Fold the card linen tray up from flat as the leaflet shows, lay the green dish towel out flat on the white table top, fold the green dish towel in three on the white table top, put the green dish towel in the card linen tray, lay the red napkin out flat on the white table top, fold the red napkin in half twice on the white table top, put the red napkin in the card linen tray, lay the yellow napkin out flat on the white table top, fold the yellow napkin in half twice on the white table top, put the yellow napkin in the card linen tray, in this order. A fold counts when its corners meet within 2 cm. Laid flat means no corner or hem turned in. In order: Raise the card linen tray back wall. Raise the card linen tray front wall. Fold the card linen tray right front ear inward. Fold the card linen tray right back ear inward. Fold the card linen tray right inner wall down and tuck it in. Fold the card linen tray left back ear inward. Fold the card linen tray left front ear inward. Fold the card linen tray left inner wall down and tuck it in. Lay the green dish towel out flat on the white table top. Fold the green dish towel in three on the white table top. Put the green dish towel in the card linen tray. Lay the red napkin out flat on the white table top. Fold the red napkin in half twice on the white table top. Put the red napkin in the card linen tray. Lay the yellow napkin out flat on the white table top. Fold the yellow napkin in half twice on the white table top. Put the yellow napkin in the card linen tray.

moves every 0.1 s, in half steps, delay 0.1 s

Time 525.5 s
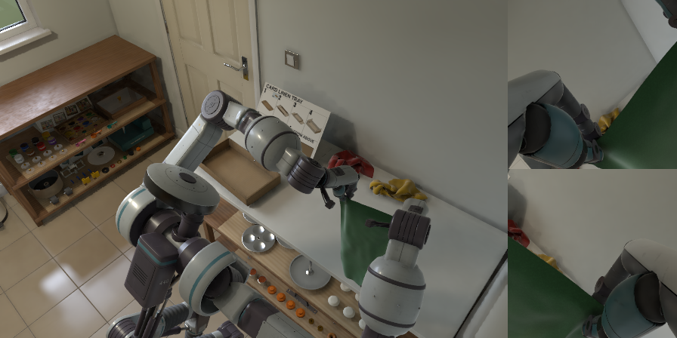C545 R598757436518597514549479585000t519547654i531561654m506561654e540790337 L556756471513597519418521448000t522447654i531434656m505439655e459717541

hold
hold
hold
hold
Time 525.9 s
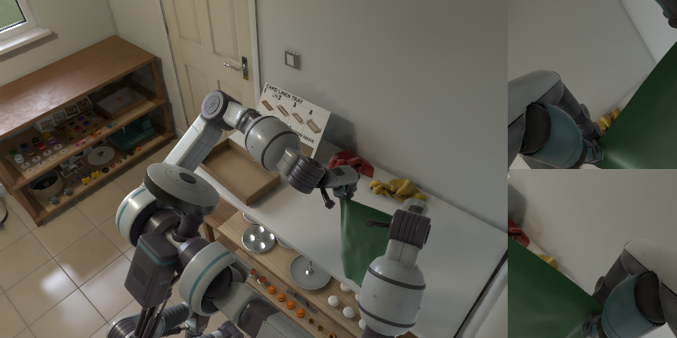C545 R598757436518597514549479585000t519547654i531561654m506561654e540790337 L556756471513597519418521448000t522447654i531434656m505439655e459717541

hold
hold
hold
hold
